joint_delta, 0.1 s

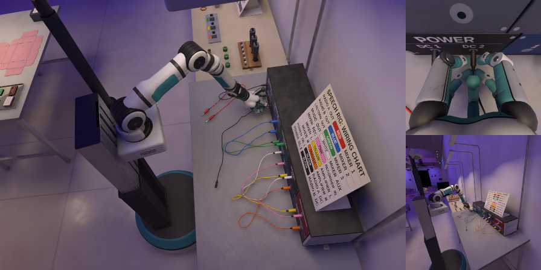R joints -22 69 87 -120 24 -68, 725 176 891, 65 -12 -75, -71 -47 -53, 21, tips 0 -24 147, 23 -8 147, 3 9 142, 12 -17 93, -10 0 142. Torso joints 876. Base. Camera 300 -763 2225, 3 54 -84, 96 -24 -13

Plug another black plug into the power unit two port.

R497497509486509519495t500500500i500500500m495488494r500500500l513500493 B500500500
